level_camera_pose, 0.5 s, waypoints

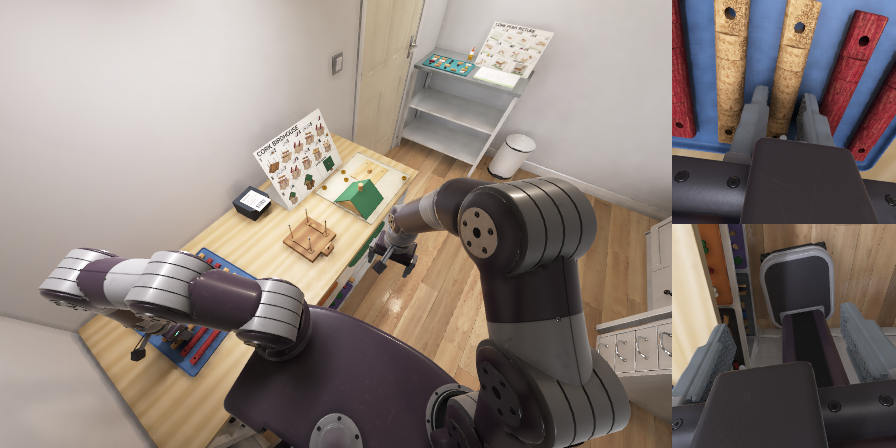R 153 638 307, 0 100 0, 90 0 -44, 94. L -503 863 167, 0 100 0, 87 0 -49, 28. Base. Head 26 55. Camera 889, 0 82 58, 100 0 0
R538659327500600500590500456094 L374716292500600500587500451028 B500500500 E500500

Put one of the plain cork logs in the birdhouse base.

R538660327 L374718292500600500587500451019
